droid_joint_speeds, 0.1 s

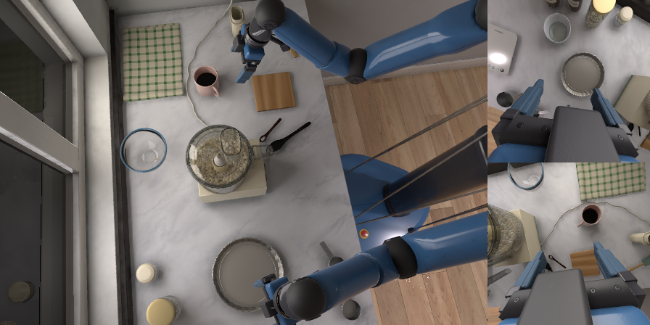R joints 15 33 98 6 -111 -12, 636 -348 315, 36 0 -93, 0 -100 0, 94. L joints 9 37 92 -3 -112 4, 654 320 313, 28 9 -96, 25 -97 -2, 94. Torso joints 819. Camera 700 232 1264, -4 -28 -96, -99 14 0

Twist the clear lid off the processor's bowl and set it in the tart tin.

[-0.47, -0.30, 0.69, -0.21, 0.06, 0.36, 0.00, 0.39, -0.11, 0.31, 0.00, 0.05, -0.17, 0.00, 0.000]
